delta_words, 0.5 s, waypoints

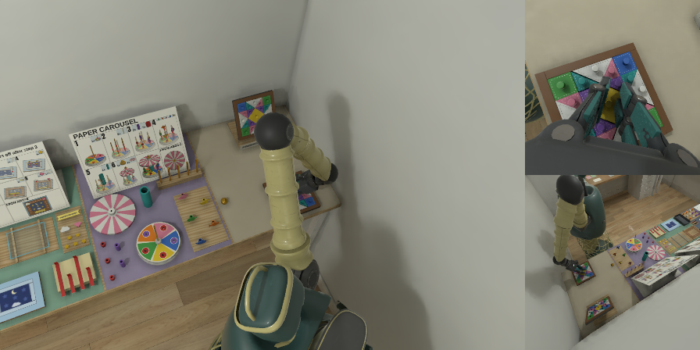R 276 1602 896, -49 86 12, 24 0 97, 19. Base. Camera 2452, 8 85 51, 100 -10 0

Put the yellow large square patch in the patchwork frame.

R up 78 away 1 tipaway 0 open 57 B500500500
